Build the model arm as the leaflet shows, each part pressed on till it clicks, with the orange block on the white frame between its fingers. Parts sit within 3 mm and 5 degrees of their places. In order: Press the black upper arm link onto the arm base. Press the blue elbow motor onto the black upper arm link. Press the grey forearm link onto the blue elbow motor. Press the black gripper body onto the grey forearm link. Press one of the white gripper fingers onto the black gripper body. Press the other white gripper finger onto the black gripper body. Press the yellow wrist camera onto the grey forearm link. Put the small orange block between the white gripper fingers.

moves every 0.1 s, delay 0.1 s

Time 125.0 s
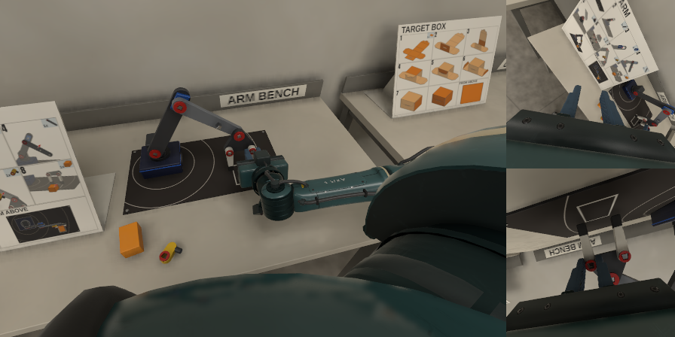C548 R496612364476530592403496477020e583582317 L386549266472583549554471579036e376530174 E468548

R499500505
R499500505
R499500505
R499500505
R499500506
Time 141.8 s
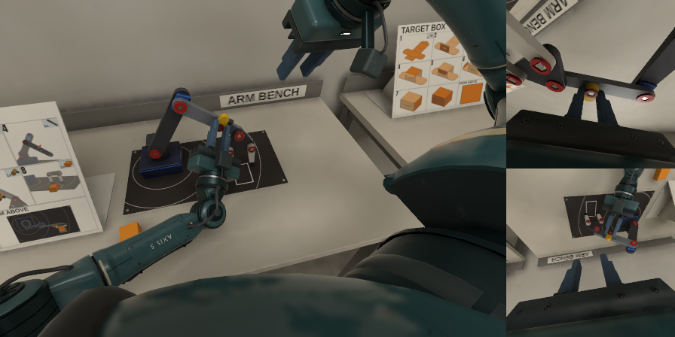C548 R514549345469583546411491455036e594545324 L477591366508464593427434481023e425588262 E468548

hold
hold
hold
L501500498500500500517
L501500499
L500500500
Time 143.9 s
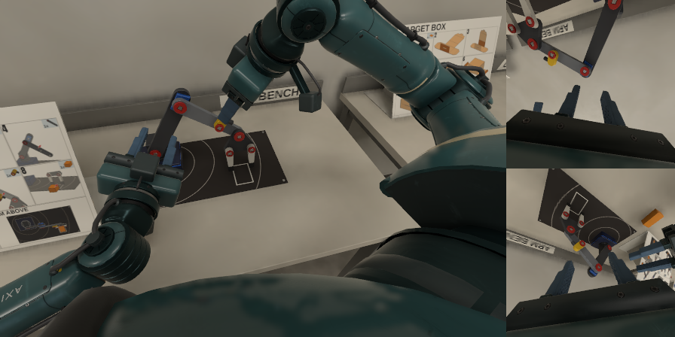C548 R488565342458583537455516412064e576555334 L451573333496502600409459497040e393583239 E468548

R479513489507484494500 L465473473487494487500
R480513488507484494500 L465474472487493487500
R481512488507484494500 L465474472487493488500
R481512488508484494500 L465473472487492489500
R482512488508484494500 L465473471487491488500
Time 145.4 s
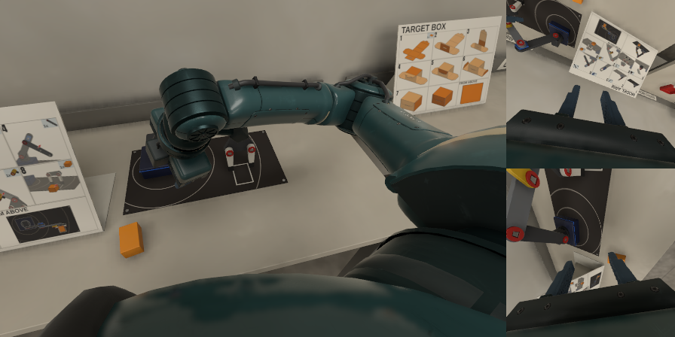C548 R459585323459584536548553430064e545561340 L396528285476573565411509456040e369538209 E468548

R486511489508486492500 L475479477492490494500e503475482
R487511488507486491500 L480484482493491496500e503481488
R487511488507485491500 L484488486495493497500e503486492
R487511488507485491500 L491493492
R487511489508486491500 L497497497499499500500
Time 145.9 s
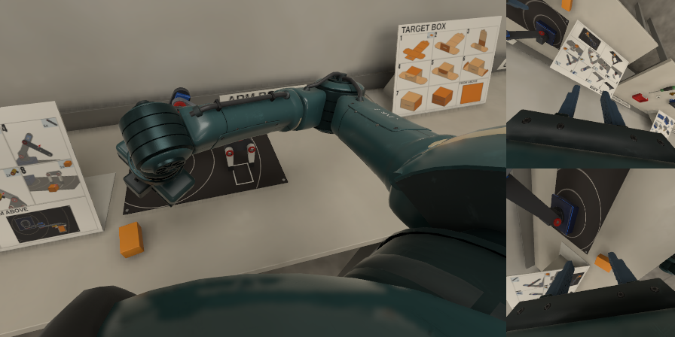C548 R451591317463585538573551455064e533560339 L385519274474582551420511442040e370525200 E468548

R487511489508486491500
R487511489507486491500
R487511489507486491500
R488511489507486490500
R488511489506486490500
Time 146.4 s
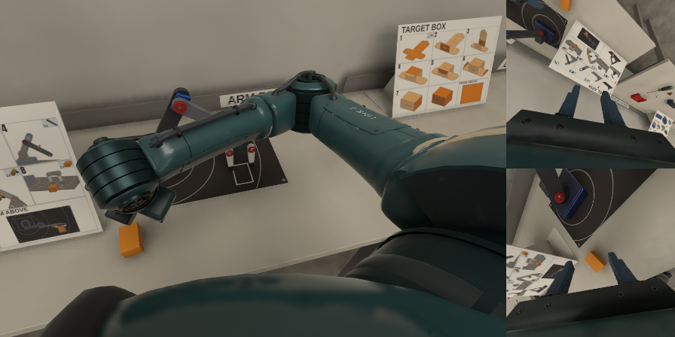C548 R444597311468585541589542483064e521558337 L385518274474582550420511441040e371525200 E468548

R488511489506486490500
R488511490506485490500
R489511490506485490500
R489511490506486490500
R489512490506486490500
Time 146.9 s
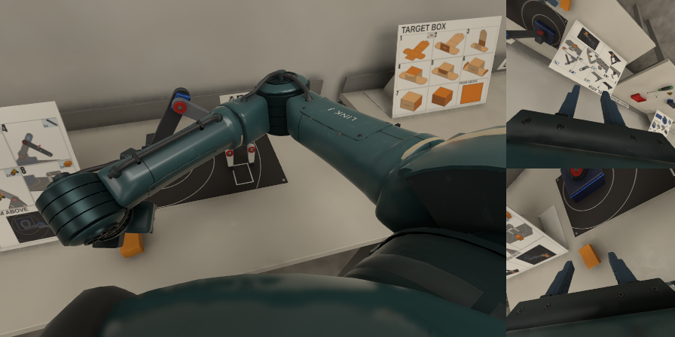C548 R438603306473586543596523513064e510556333 L385518274474582550420511441040e371525200 E468548

R489513491506486490500
R490513493505487490500
R492512494504488491500
R493513496504490492500
R495516500
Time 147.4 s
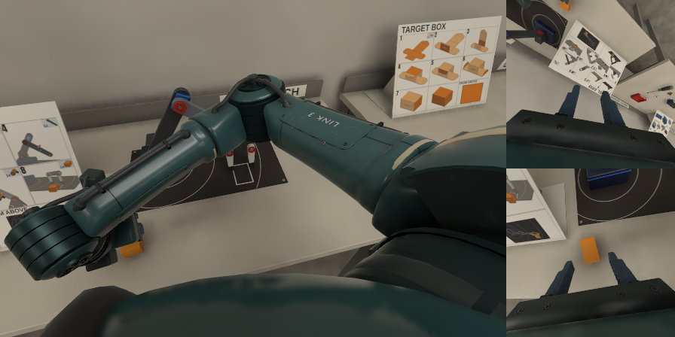C548 R433610302478586546593503538064e500554328 L385518274474582550420511441040e371525200 E468548

R497518502500498499500
R499513502
hold
hold
hold
hold
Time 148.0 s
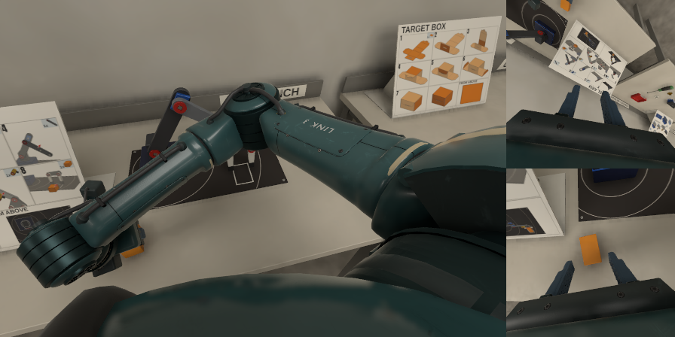C548 R432616302479586546591501541064e499557326 L385518274474582550420511441040e371525200 E468548

hold
L499500500
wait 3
R499511503
R498521505501501500500
R498524505
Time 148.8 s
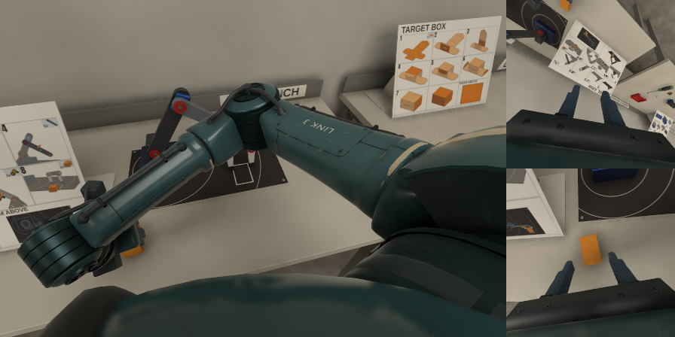C548 R431618303479586546591501541064e499557326 L384518274474582550420511441040e371525200 E468548

R498521504
R499516503
R499512502
R499507501
R500502500
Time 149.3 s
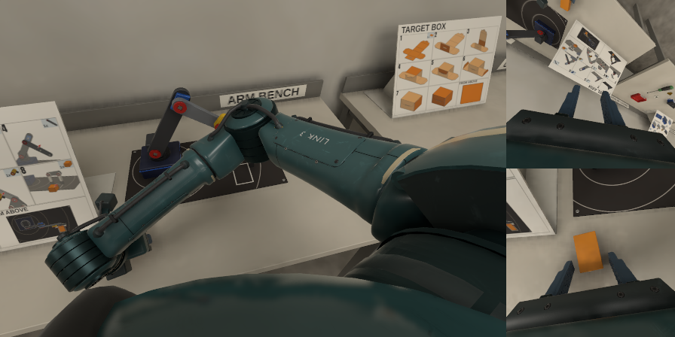C548 R430628305479586547592500540064e499562324 L384518274474582550420511441040e371525200 E468548

hold
R500499500500500500460
R500500500500500500460
R500500500500500500460
R500500500500500500460
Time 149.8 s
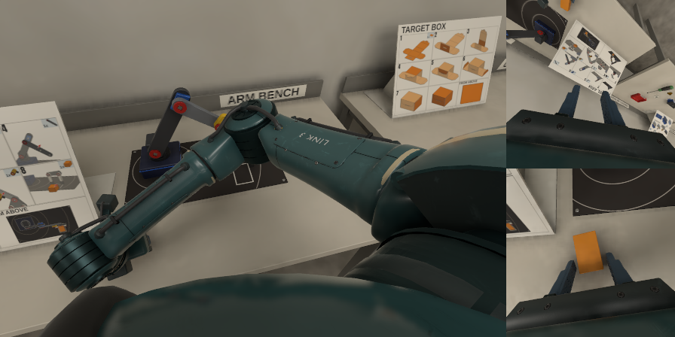C548 R430629305479586547592500540051e499563324 L384518274474582550420511441040e371525200 E468548

R500500500500500500460
R500500500500500500490
R500499500500500500490
R500495500500500500490
R500489500e500491503
